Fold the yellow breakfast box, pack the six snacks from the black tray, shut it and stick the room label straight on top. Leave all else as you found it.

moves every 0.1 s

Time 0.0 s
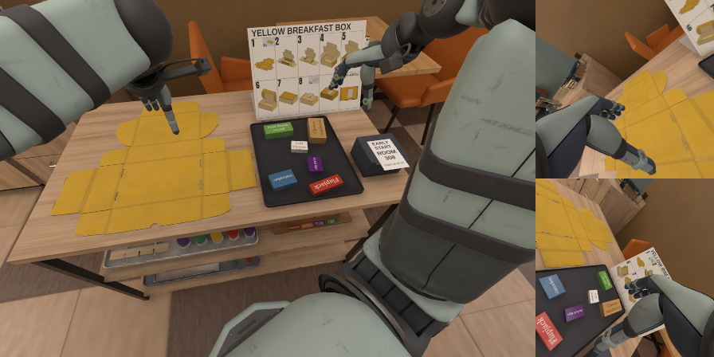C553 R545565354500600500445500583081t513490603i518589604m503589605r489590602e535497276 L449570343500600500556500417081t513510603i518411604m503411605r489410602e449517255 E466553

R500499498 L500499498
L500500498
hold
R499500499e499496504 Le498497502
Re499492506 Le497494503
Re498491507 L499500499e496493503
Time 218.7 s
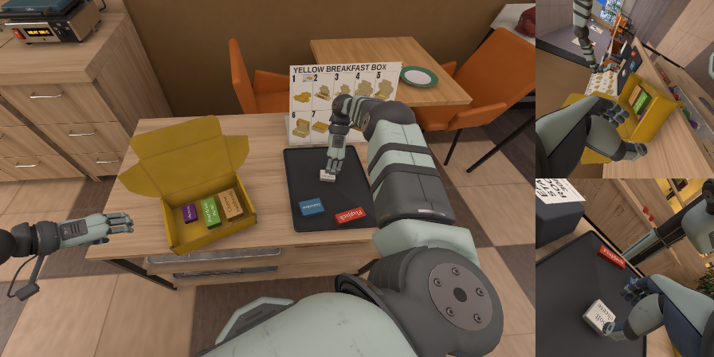C555 R560650369500600499483499401049t512508604i518570605m504570605r489570602e559569329 L410625296504595530411517458048t513491605i518431605m503430605r490430602e392529232 E475555

R500499498
hold
hold
hold
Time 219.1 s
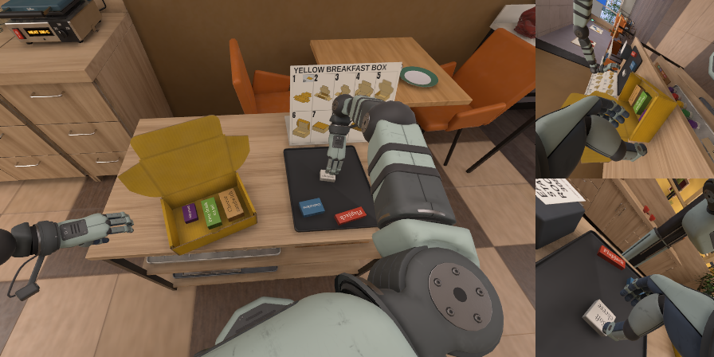C555 R560649369500600500483500401049t512508604i518570605m504570605r489570602e560569329 L410626296504595530411517458048t513491605i518431605m503430605r490430602e393529233 E475555

hold
R499499498
hold
hold
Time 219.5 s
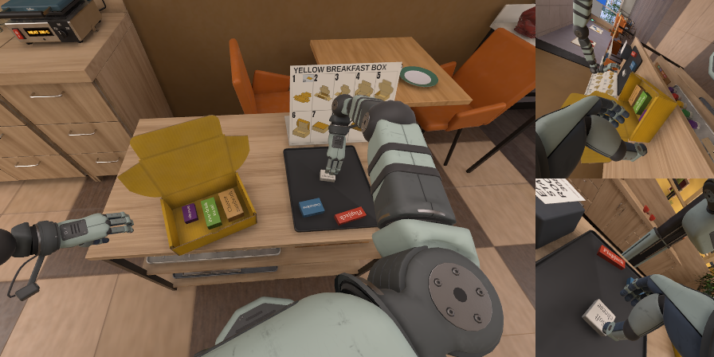C555 R560649369500600500483500401049t512508604i518570605m504570605r489570602e560569329 L410626296504595530411517458048t513491605i518431605m503430605r490430602e393529233 E475555

hold
R499506499500499500500t500497500i500503500m500503500r500503500
R498514499
R499518499r500503500
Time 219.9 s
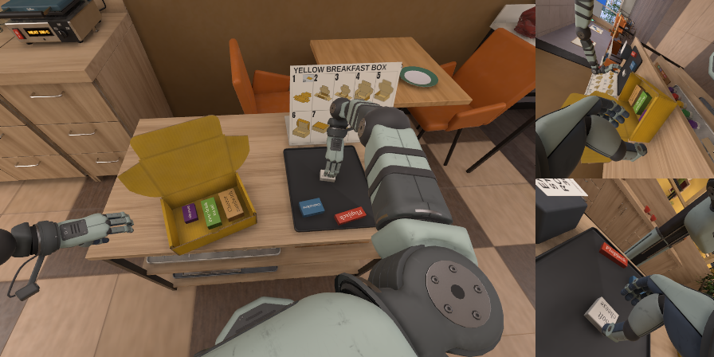C555 R559654369500600500484500401053t512506604i518572605m504572605r489572602e559572329 L410626296504595530411517458048t513491605i518431605m503430605r490430602e393529233 E475555

R500520499
R499522499
R499523498
R500514497
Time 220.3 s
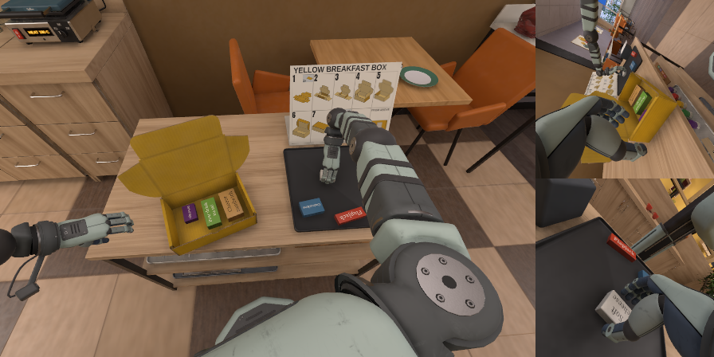C555 R559663369500600499484499401054t512506604i518573605m504573605r489573602e558584328 L410626296504595530411517458048t513491605i518431605m503430605r490430602e393529233 E475555

R500504498
hold
hold
hold
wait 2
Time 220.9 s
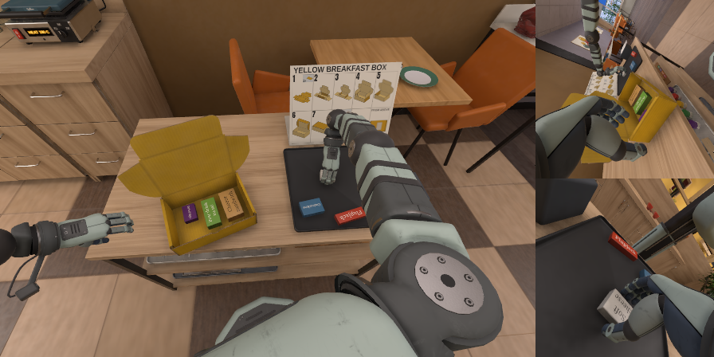C555 R559664369500600500484500401054t512506604i518573605m504573605r489573602e558586328 L410626296504595530411517458048t513491605i518431605m503430605r490430602e393529233 E475555

R500498497
hold
hold
hold
Rt500504500i500497500m500496500r500496500
